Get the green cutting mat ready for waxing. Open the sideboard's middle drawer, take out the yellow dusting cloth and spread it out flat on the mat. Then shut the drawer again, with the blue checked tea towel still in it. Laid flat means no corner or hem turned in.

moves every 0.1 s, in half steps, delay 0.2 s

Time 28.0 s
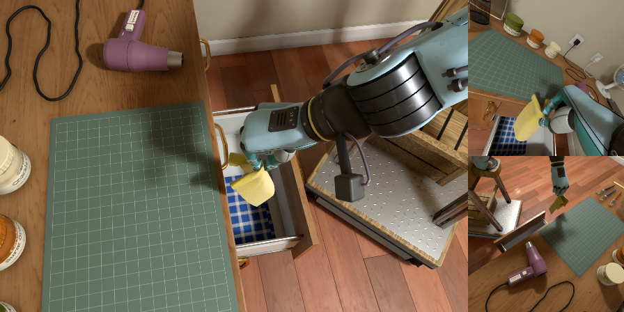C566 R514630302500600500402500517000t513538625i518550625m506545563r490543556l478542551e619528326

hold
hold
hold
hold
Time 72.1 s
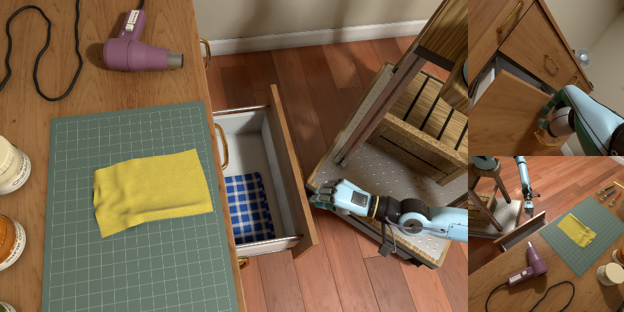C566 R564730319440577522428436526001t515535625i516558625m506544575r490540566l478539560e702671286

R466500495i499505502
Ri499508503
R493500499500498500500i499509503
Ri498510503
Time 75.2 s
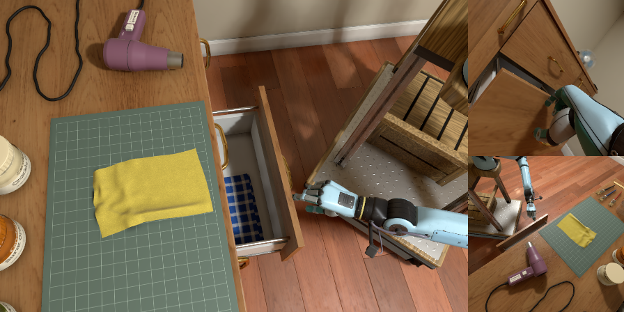C566 R555730318439576521428436525032t515516625i515582625m506544574r490540566l478539560e695675284

R470500497488508475500t500508500i499493500
R460500495486510468500t500510500i500492500e403430416
R455502493484510465500t500511500i501494500
R452504493485510464500t500511500i501495501
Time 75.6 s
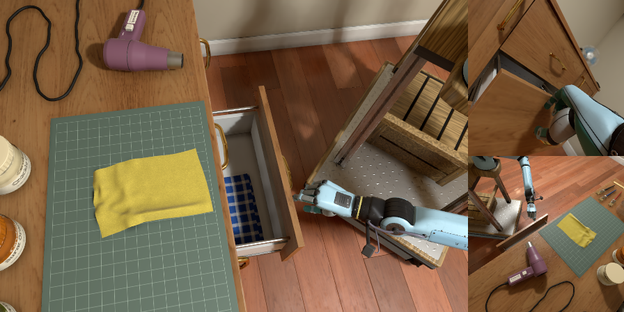C566 R553730318445581520424441528022t515521625i514572625m506543574r490540566l478539560e690671279

R452504493485510464500t500504500i500498501
R452504493485510464500t500504500i500499501
R456502494485510466500t500503499i500499500
R467500497489506476500t501512496i502492497m500500498r500500498l501500498
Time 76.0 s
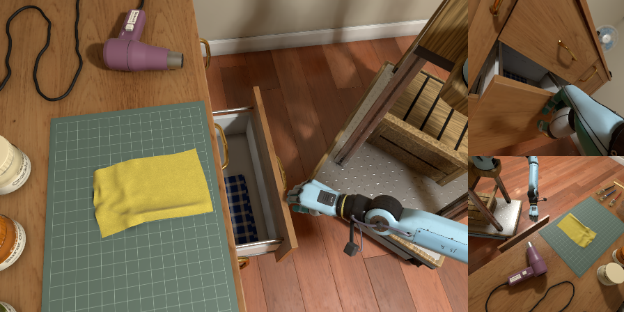C566 R547731317463592516416460538004t515532625i516559625m506543574r490540566l478539560e669656265

Rt502520493i503484494m500500497r500500497l501500497
R493500499t502518493i503486494m500500497r500500497
Rt501509497i501494498m500500497r500500497l501500497
Rt499494502i498510503m500500503r500500502l500500502
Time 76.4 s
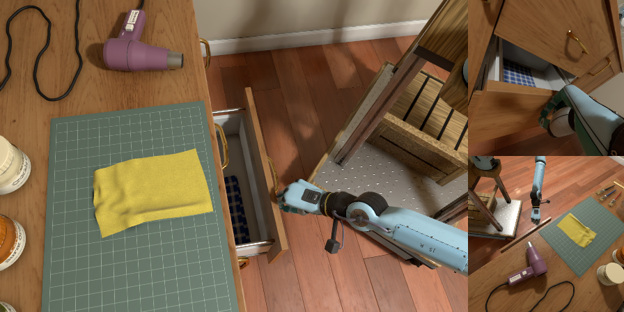C566 R542732316477597511414475544000t516540622i517551623m506544573r490540564l479539558e651643259

Rt499493502i497512504r500500502l500500502
Ri498512503m500500502
R497500500i498510502m500500501r500500502l500500502e474474495
Rt500499500e460458493
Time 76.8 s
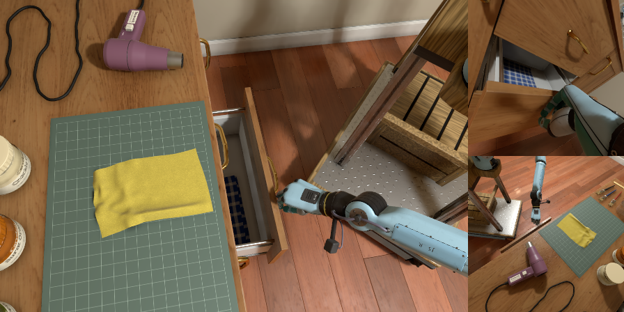C566 R542732316477597510414475544000t515537624i516555625m506543573r490540564l479539558e651642259

Rl500500501e452450493
Rt501501500e453452494
Ri499506500e455456496
Rt500501500e453456497
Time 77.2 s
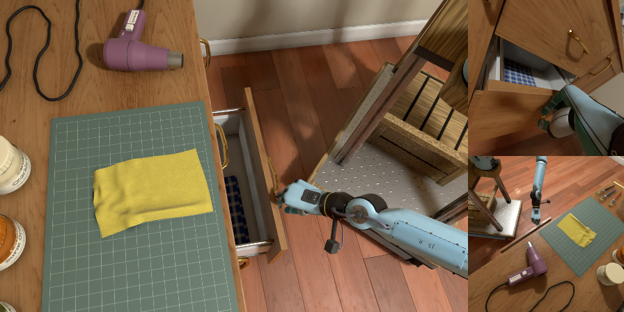C566 R542732315477597510414475544002t515534624i516559626m507543574r490540566l479539560e647638258

Re452456498
Re448452500
R496498502e446452501
Re442448503
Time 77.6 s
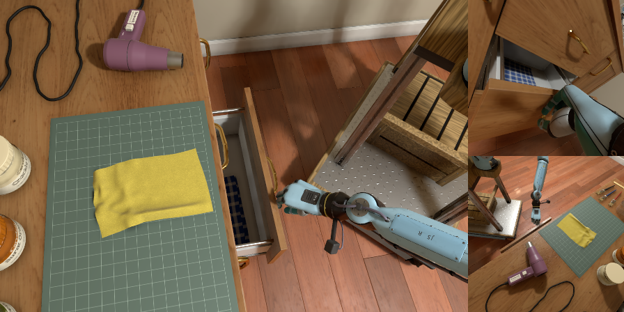C566 R542732315477597511413475543001t515535624i516558625m507543574r490540566l479539560e642632257

Re441446504
Re435442507
Re428440512
Ri499505501e421438516
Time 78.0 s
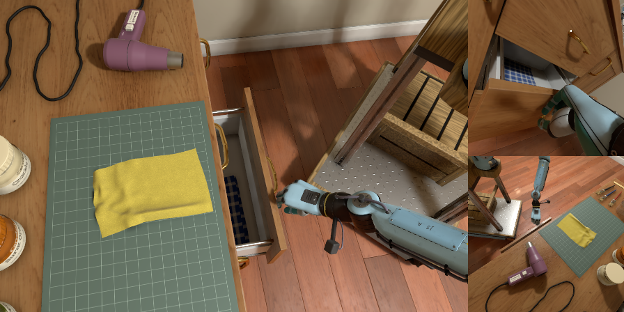C566 R542732315477597511413475543001t515535624i516559625m507543574r490540566l479539560e634625258

Re409432524
Re398430532
Ri499504501e400432535
Ri499503501
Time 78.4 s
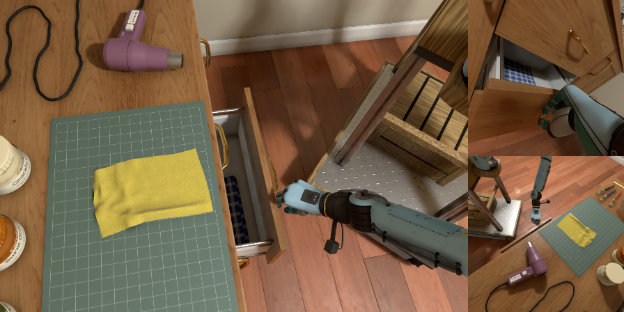C566 R542732316477597511413475544002t515535624i516560626m507543574r490540566l479539560e623616260

hold
Re480488509
Ri499501500
hold
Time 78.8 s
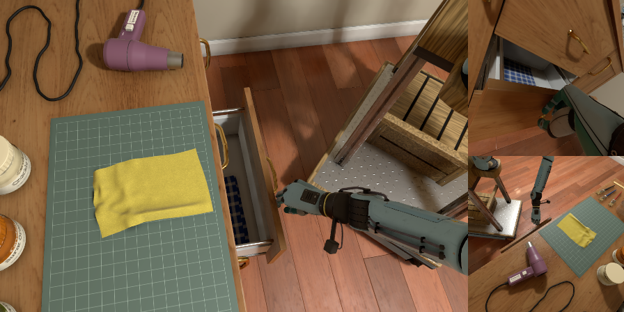C566 R542732316478597511414475544002t515535624i515561626m507543574r490540566l479539560e612608264

Ri500501500
R487498499501494501500i500501500
R470496497504486507500
R453496494507476515500i499502500
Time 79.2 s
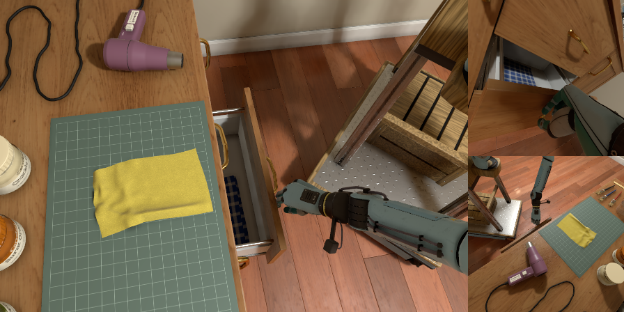C566 R542732316478597511413475544001t515535624i515560626m507543574r490540566l479539560e611607264

R442494494506470520500
R436494497506466522500
R431492500505464524500i499505501
R428494503502462524500
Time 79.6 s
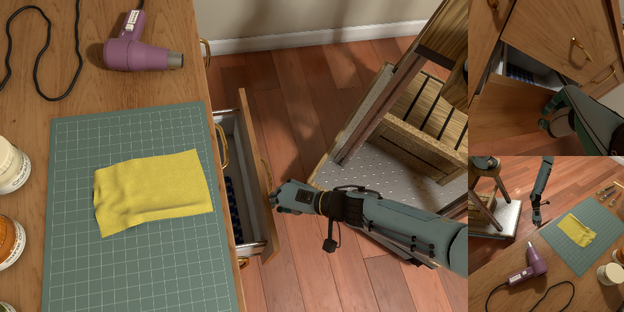C566 R536732316470595511411468533000t515535624i516556625m507543574r490540566l479539560e609612264

R425494506501462525500i499507501
R427494508501462525500
R425496509499462527500i498509502
R425496509499462527500i498510502m499502501
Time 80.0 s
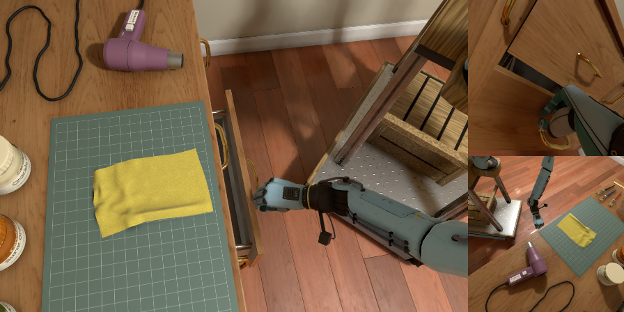C566 R524732316454589505412454513000t515535624i516555624m507542573r490540566l479539560e604623266

R422496509499462527500i498511502m499502502
R431496506502470521500i498512503
R442494503500482514500i497513503
R455496498i497513503m500501501e480522512
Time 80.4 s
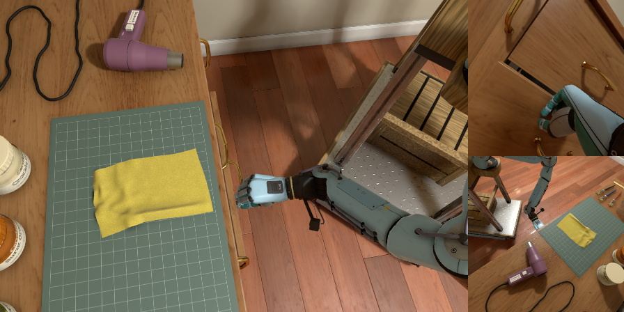C566 R511731316441581493420441493000t515535624i517554624m506543573r490540566l479539560e597637270

R459494497i497514503
R460496495i497515503
R460496495500500500500i497516503m500499499
R466496495i497516504
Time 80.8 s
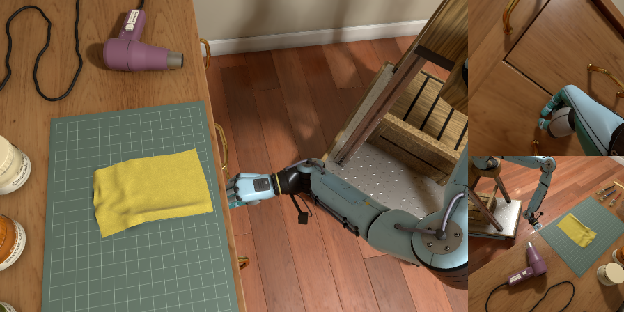C566 R503731316437577489424436487000t515535624i516555624m506544575r490540566l479539560e593643273

Ri497517504
hold
R487498499i496521504
Ri496523504
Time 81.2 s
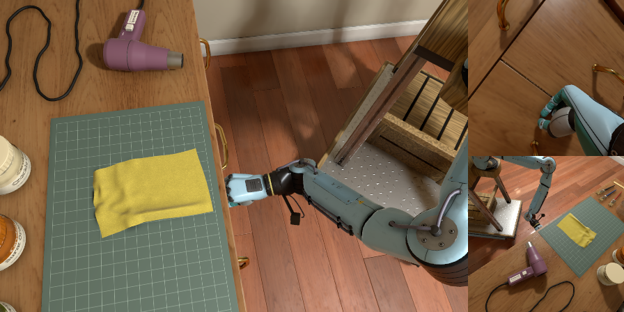C566 R499731316437577489424436486000t515535624i517553624m506543573r490540566l479539560e591643274

Rt500501500m500501502
R497496500t500497500i495528503
R513494504t500494500i495534502m501502502
R527492506t500490500i495539500
R537488508t500489500i496539498
R547480509t500489500i498534497m500499499
